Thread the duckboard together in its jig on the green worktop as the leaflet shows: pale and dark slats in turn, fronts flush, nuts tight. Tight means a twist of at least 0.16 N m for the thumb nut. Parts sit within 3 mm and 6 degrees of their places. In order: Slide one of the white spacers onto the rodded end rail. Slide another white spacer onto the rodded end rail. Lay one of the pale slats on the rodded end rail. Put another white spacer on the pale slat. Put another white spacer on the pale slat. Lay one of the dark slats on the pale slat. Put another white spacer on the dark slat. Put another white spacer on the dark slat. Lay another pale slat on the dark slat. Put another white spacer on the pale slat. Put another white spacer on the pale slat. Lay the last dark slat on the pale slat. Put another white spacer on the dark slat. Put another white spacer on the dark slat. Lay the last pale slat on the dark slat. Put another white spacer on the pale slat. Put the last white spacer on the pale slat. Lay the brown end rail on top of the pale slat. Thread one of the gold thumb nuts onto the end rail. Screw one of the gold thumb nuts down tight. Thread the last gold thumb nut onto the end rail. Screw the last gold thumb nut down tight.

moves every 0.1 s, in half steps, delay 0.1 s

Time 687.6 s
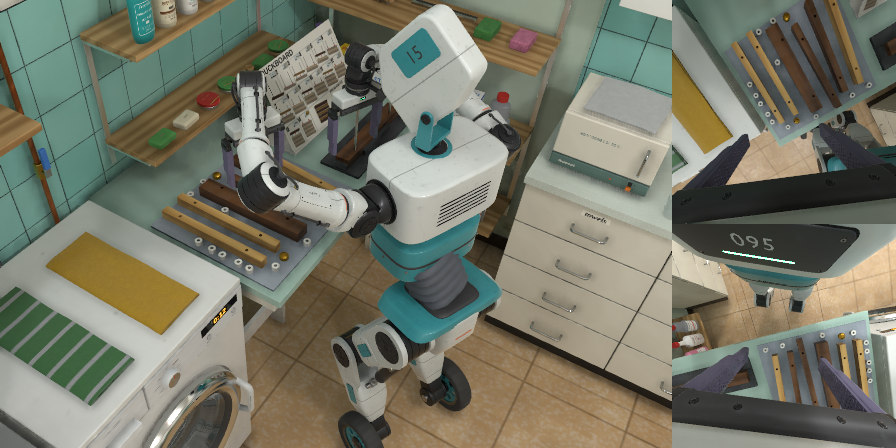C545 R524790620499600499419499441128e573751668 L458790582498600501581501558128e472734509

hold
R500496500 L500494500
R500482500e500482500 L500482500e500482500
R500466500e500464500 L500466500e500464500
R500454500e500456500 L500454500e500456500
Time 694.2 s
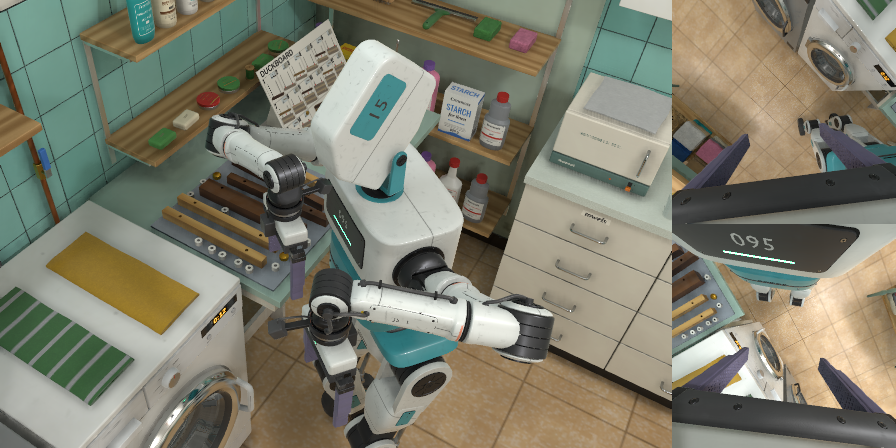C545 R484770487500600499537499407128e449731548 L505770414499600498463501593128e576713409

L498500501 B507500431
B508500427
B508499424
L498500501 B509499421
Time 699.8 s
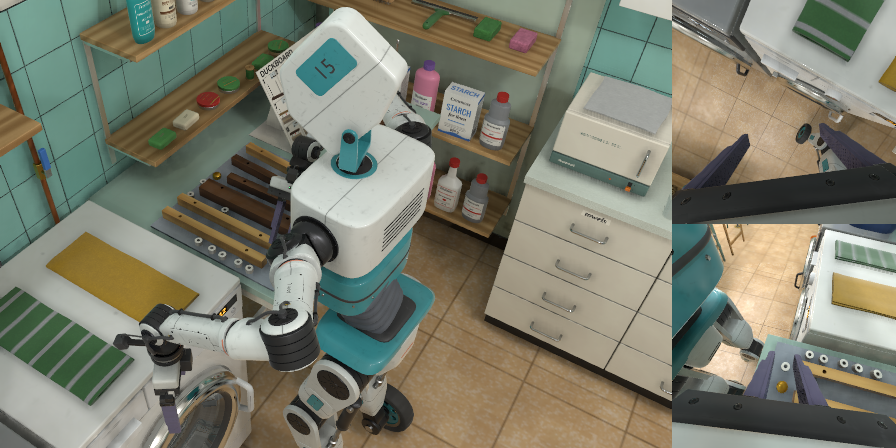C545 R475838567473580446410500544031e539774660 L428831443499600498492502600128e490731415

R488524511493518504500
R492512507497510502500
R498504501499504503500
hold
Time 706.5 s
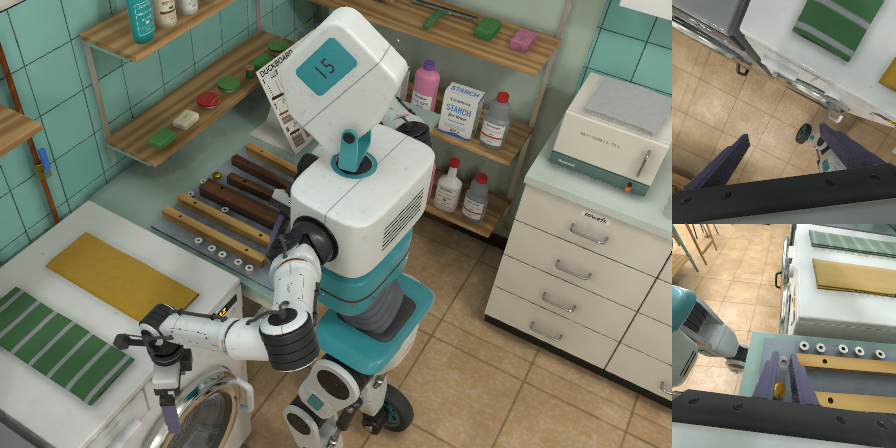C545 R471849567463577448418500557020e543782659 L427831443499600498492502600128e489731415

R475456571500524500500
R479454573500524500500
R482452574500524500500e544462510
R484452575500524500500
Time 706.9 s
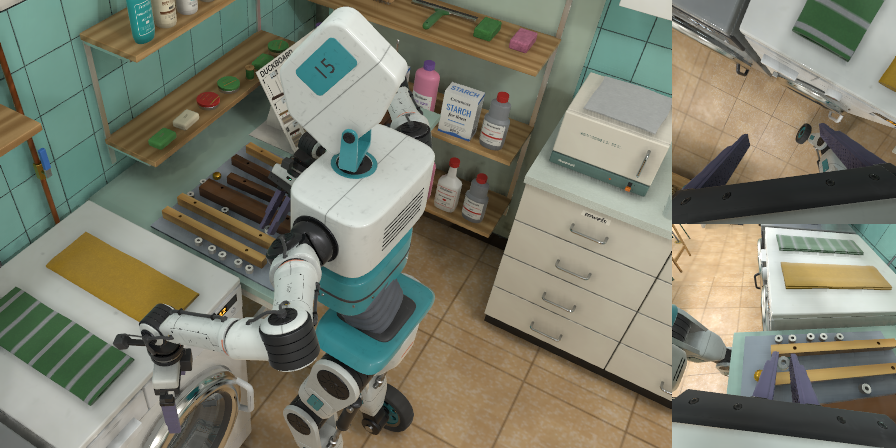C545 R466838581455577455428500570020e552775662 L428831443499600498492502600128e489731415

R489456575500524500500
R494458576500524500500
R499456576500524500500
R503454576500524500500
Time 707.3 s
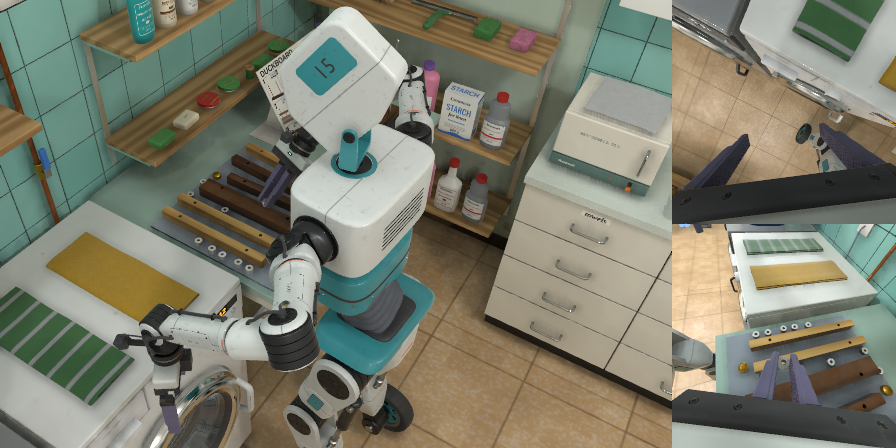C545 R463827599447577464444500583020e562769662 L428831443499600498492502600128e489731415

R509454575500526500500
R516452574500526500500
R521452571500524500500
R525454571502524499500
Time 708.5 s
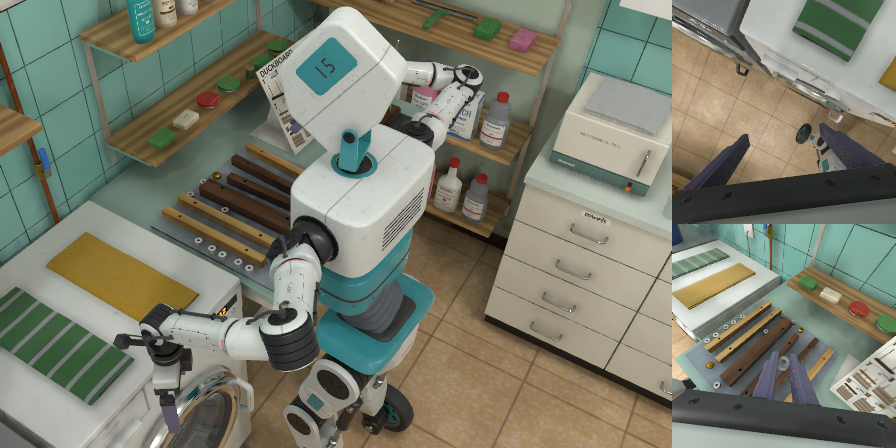C545 R481794644436577500500500600020e598761651 L428831443499600498492502600128e489731415

R559450540500526500500
R565450535500528500500e536510473
R565448530500528500500
R562446530499528498500
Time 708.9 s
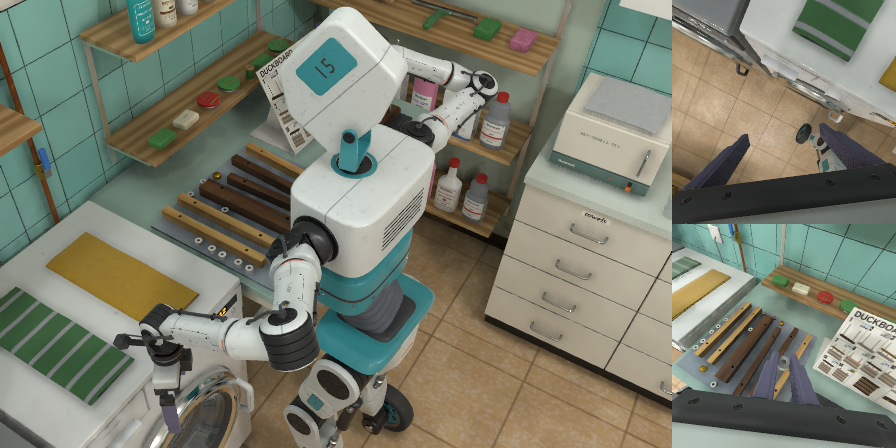C545 R494783653437577513521500598020e607762645 L428831443499600498492502600128e489731415

R561450528499528498500
R555458525499526498500e509508491
R534474516500516500500
hold
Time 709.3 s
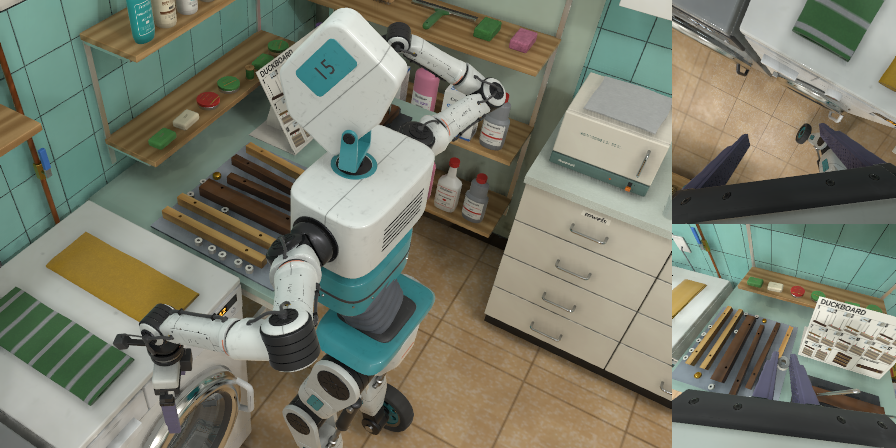C545 R508772659441577526540500591020e611763641 L428831443499600498492502600128e490731415

R500500500
hold
hold
hold
R505500518502508499500
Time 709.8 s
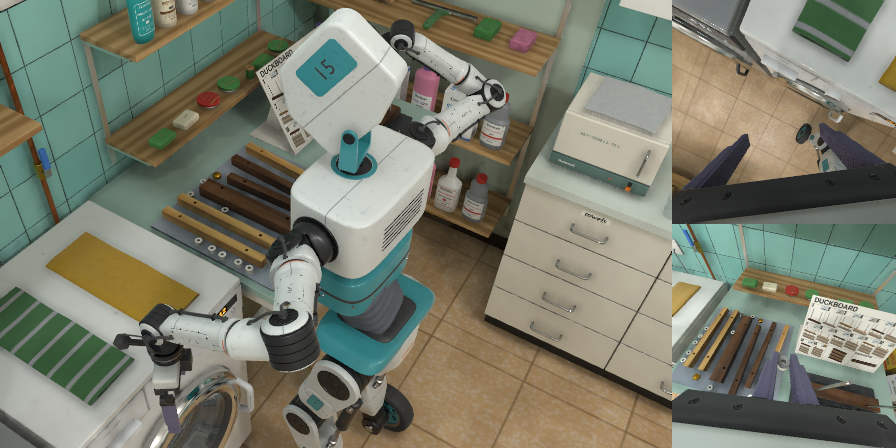C545 R509771660442577527542500591020e611764641 L428831443499600498492502600128e490731415

R513500536502514499500
R524500555500522500500
R533500571500528500500
R539500574502530499500e503504496 Le499500498
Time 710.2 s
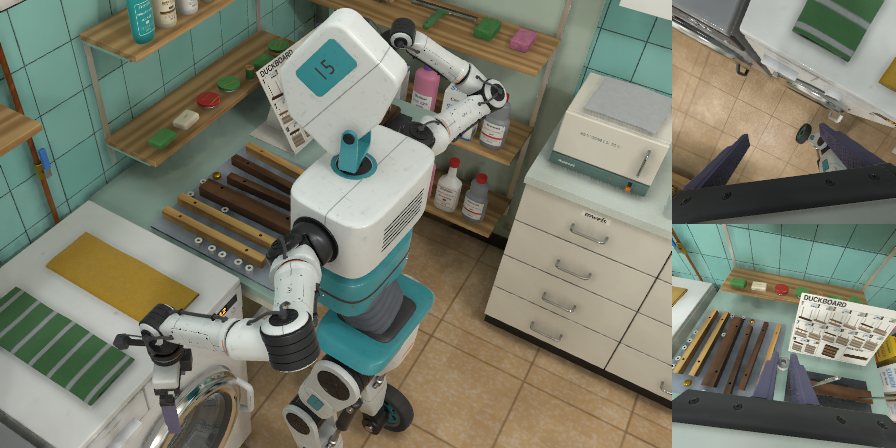C545 R512771667445577533551500586020e611764640 L427831443499600498492502600128e490731415

R542500573502532499500
R543498570502532499500
R542500564500528500500
R536510549500522500500
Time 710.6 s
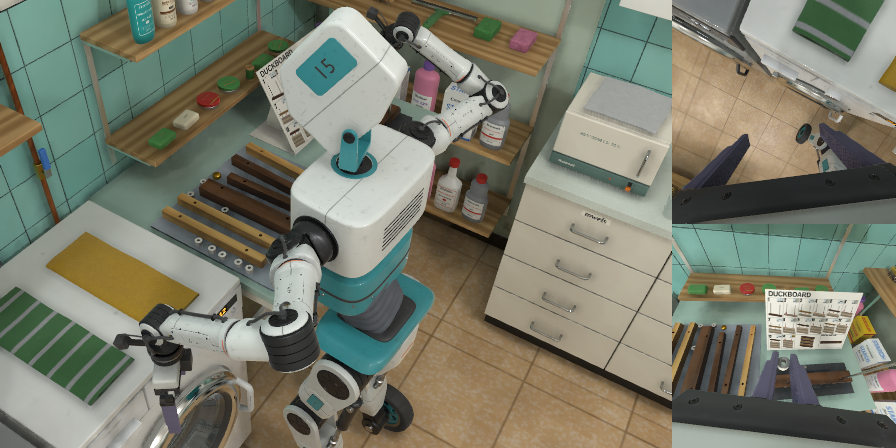C545 R521771683455577545570499572020e612764639 L428831443499600498492502600128e490731415

R526518534502516499500
R514518517502510499500
R504514507
R501508502
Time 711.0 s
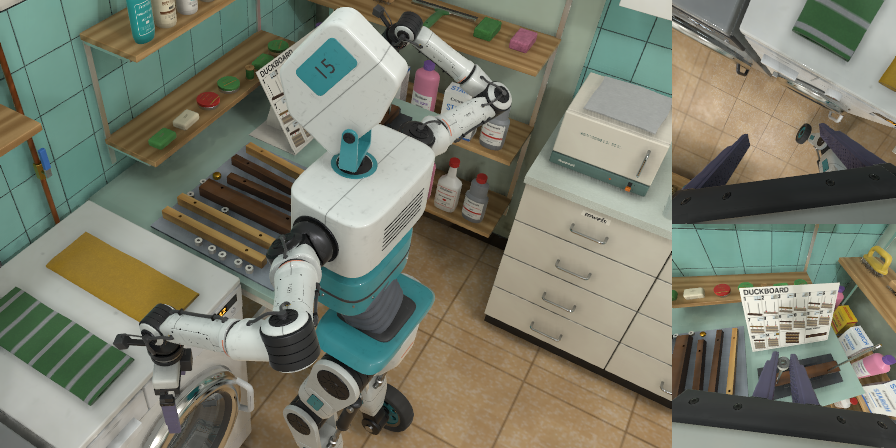C545 R526774691461577550578499562020e614764637 L428831443499600498492502600128e490731415

hold
hold
hold
R496504500498500501500
R494508501
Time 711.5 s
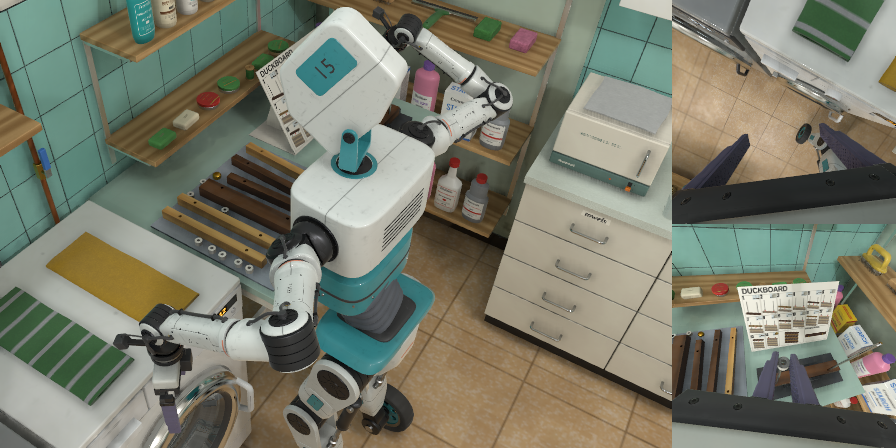C545 R527775691461577551578499562020e615764637 L428831443499600498492502600128e490731415

R497508502
R500506500
hold
hold
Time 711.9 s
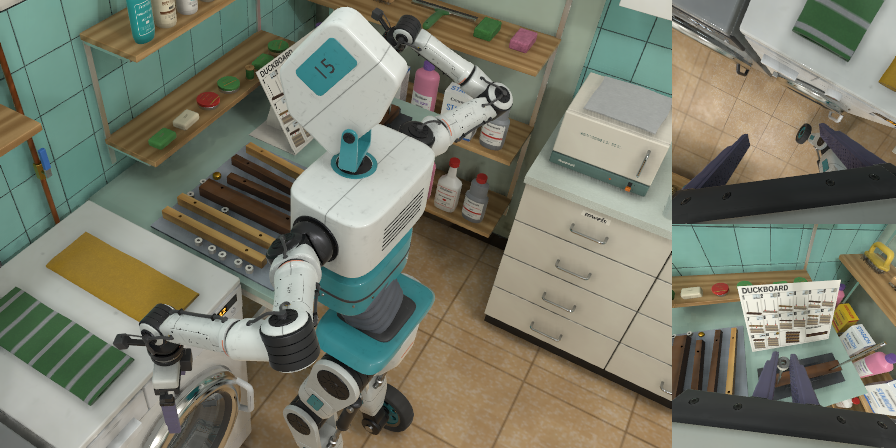C545 R526776692461577550578500562020e615764637 L428831443499600498492502600128e490731415

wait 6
R500502500
R500504500
R500506500
R502508499
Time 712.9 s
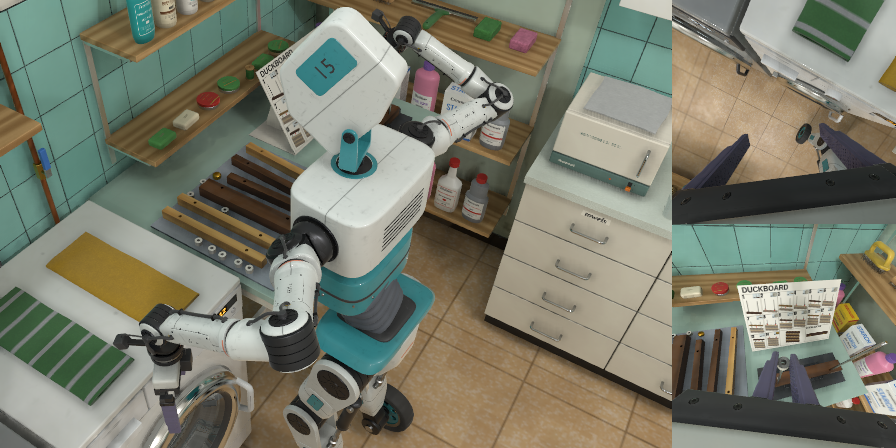C545 R526777691461577550578500562020e615764636 L428831443499600498492502600128e490731415

R502510499
R500512500
R498512501
R498512501e503508496
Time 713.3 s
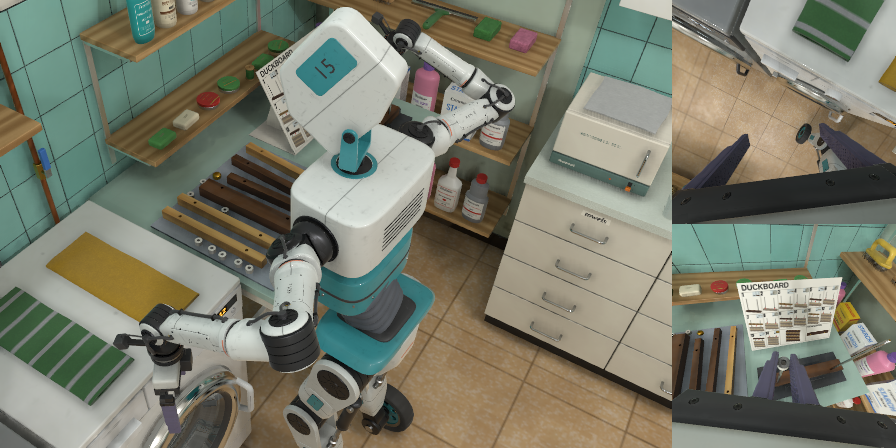C545 R526780691461577550578500562020e616764635 L428831443499600498492502600128e490731415

R500512500
R500510500
R501512497
hold
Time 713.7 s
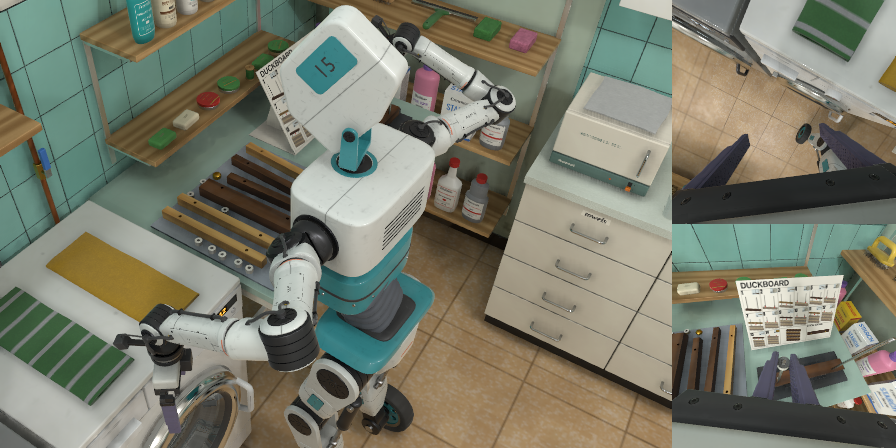C545 R526782691461577550578500562020e617765635 L428831443499600498492502600128e489731415

R500504500
hold
hold
hold
R500504500
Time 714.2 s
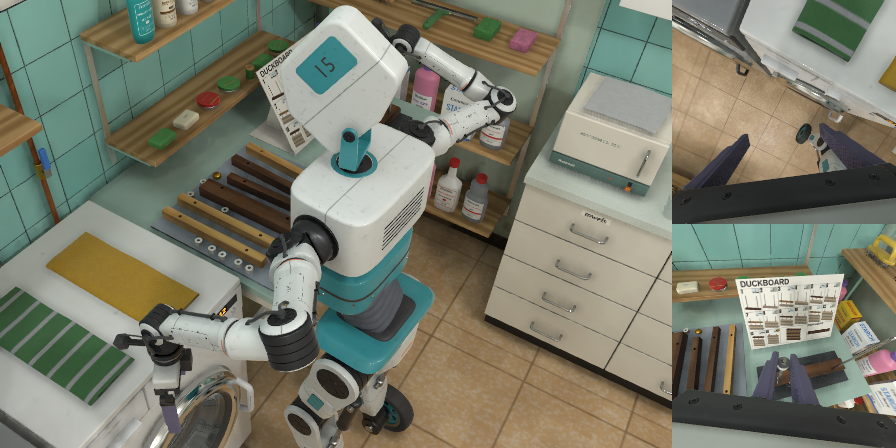C545 R526783691461577550578500562020e617765634 L428831443499600498492502600128e489731415

R501514502501500502500
R501528502
R500538500
R499542498
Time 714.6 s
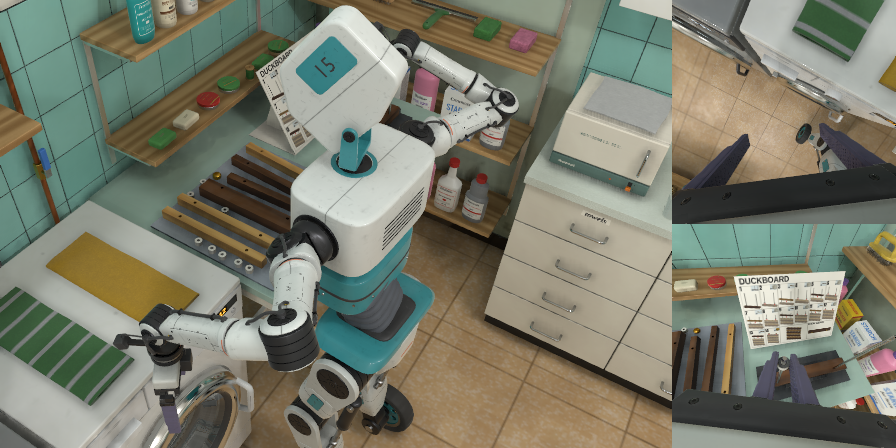C545 R526787692460577550578500562020e618765632 L428831443499600498492502600128e489731415

R500544500
R500544500
R500542500
R500544500
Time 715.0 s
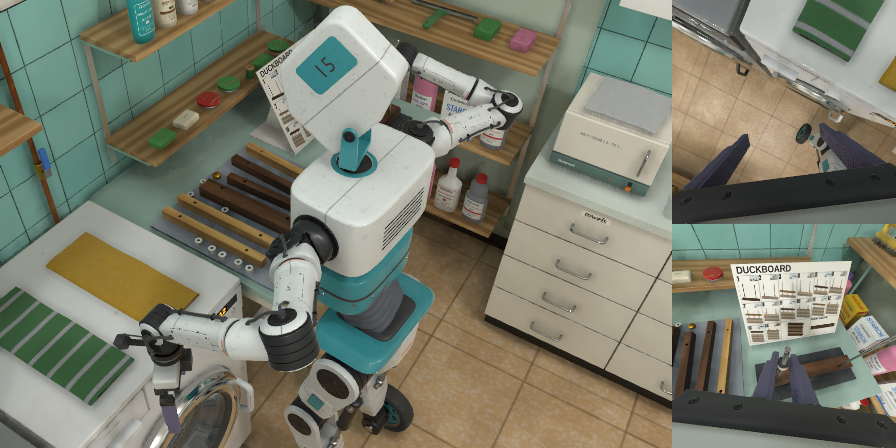C545 R526797692460577550578500562020e621765629 L428831443499600498492502600128e489731415

R500544500
R500542500
R499542498
R499544498
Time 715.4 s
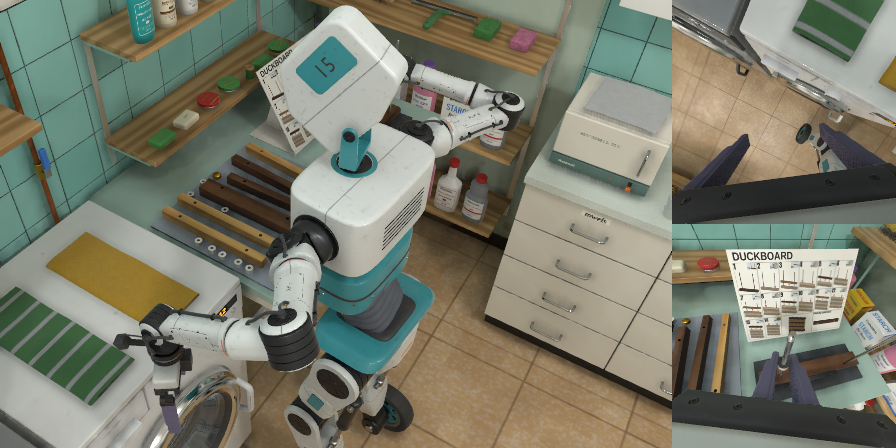C545 R526807692460577550578500562020e622765627 L428831443499600498492502600128e489731415

R500544500
R500542500
R500544500
R500544500
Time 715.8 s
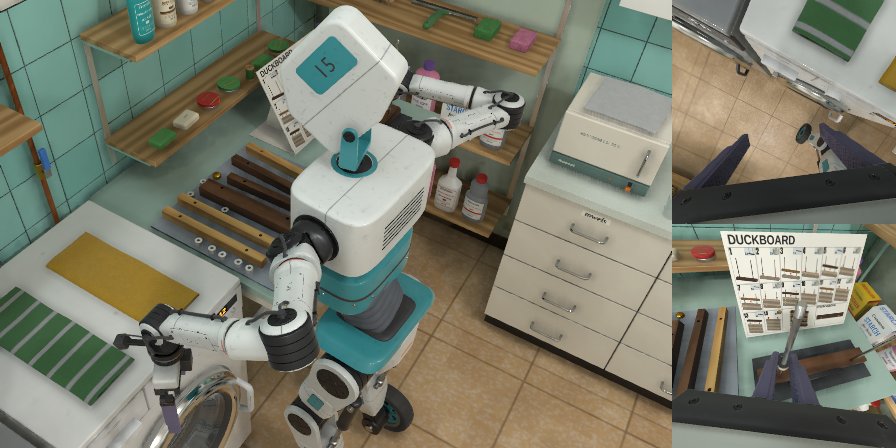C545 R526816691460577550578500562020e622764627 L428831443499600498492502600128e489731415

R500542500
R499542498
R497544499
R498544501
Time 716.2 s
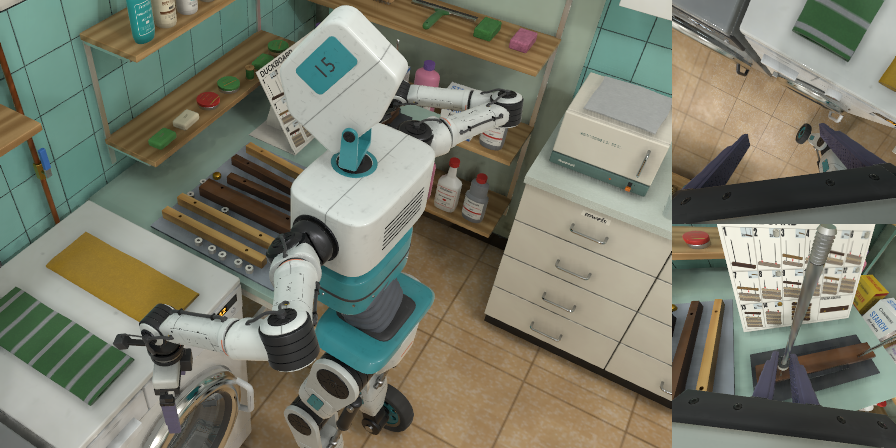C545 R526825691460577550578500562020e622763628 L428831443499600498492502600128e489731415

R498544501
R500542500
R499542498
R499542498
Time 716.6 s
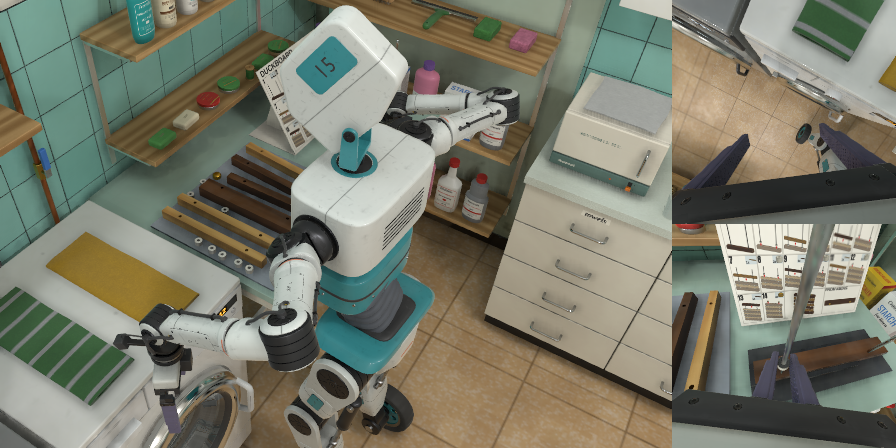C545 R526836691460577550578500562020e620763630 L428831443499600498492502600128e489731415

R497544499
R498538501
R500528500
R499516498
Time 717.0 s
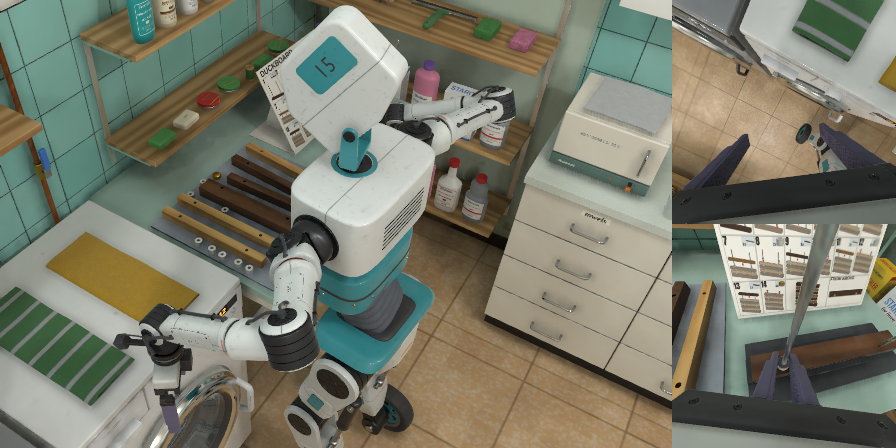C545 R526844691460577550578500562020e618764633 L428831443499600498492502600128e489731415

hold
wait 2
R498502501
R498508501
R498510501
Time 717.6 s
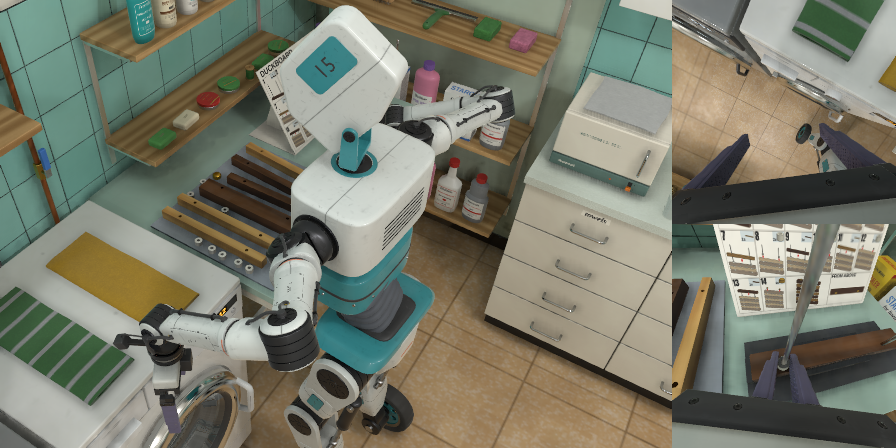C545 R526846691460577550578500562020e617764634 L428831443499600498492502600128e489731415

R498510501
R497508499
R500498500
hold
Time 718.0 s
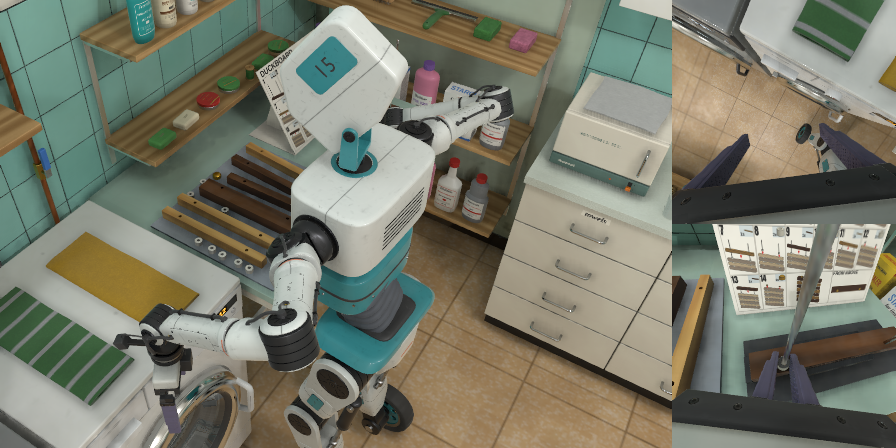C545 R526848691460577550578500562020e617764634 L428831443499600498492502600128e489731415

hold
R498500501
hold
hold
R499504498
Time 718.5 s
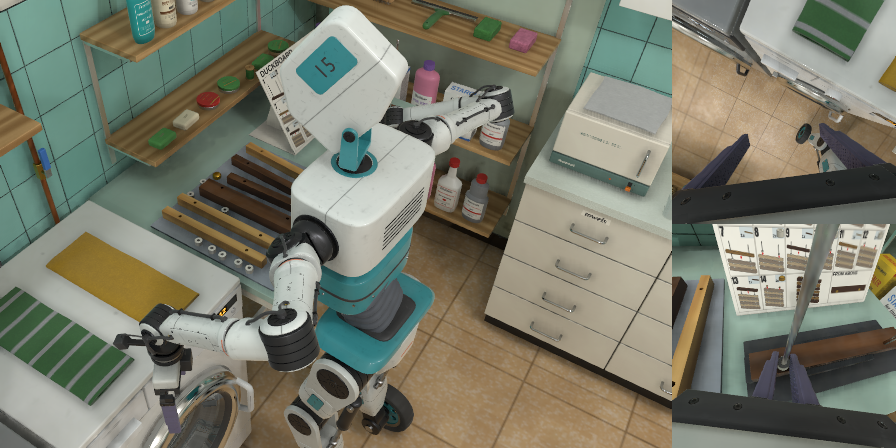C545 R526847691460577550578500562020e617764634 L428831443499600498492502600128e489731415

R499506498
R500506500
R500502500497498499500
hold
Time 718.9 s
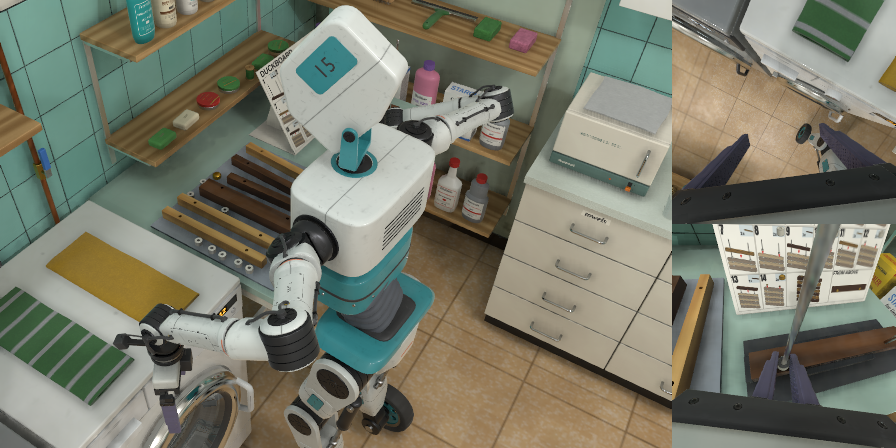C545 R526848691460577550578500562020e617764634 L428831443499600498492502600128e489731415

R500500500500500500500
hold
hold
R500500500500500500515
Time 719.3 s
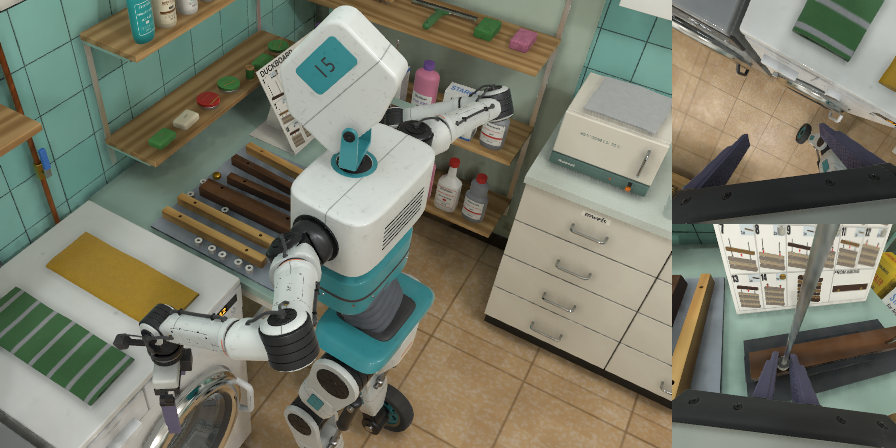C545 R526848691460577550578500563020e617764635 L428831443499600498492502600128e489731415

R502500499500500500514
R505492493
R513480486
R521470477
R524464473
